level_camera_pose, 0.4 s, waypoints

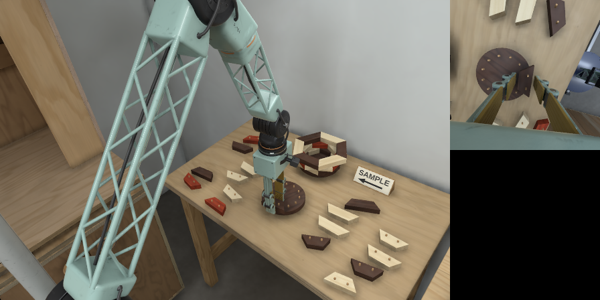R 71 869 827, 0 100 -1, -58 -1 -81, 53. Base. Camera 927, -8 60 80, 99 13 0
R518717457500600499442499419053 B500500500

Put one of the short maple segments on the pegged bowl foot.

R518710455500600499442499419053
